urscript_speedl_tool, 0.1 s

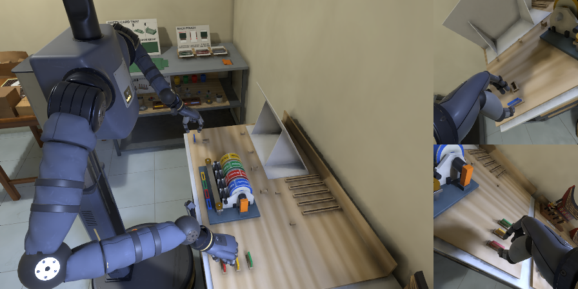R 17 816 463, 0 100 0, 98 0 18, 12, tips 15 28 124, 16 65 125, 6 44 75, -10 40 66, -21 39 60. L -122 802 1133, 0 100 0, -98 0 -20, 37, tips 15 -20 124, 23 -73 126, 6 -73 126, -10 -40 66, -21 -39 60. Base. Camera 891, 0 62 79, 100 1 0

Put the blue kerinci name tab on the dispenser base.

speedl(in_tool([0.000, 0.000, 0.000, 0.00, 0.00, 0.00]), a=5) # right
rq_move(222) # right
set_thumb([0.000, 0.000, 0.000]) # right
set_index([0.000, 0.000, 0.000]) # right
set_middle([0.000, 0.000, 0.000]) # right
set_ring([0.000, 0.000, 0.000]) # right
set_little([0.000, 0.000, 0.000]) # right
speedl(in_tool([-0.031, 0.007, 0.019, -0.07, -0.03, 0.06]), a=5) # left
rq_move(154) # left
set_thumb([0.000, 0.000, 0.000]) # left
set_index([0.000, 0.000, 0.000]) # left
set_middle([0.000, 0.000, 0.000]) # left
set_ring([0.000, 0.000, 0.000]) # left
set_little([0.000, 0.000, 0.000]) # left
set_base([0.000, 0.000, 0.00])
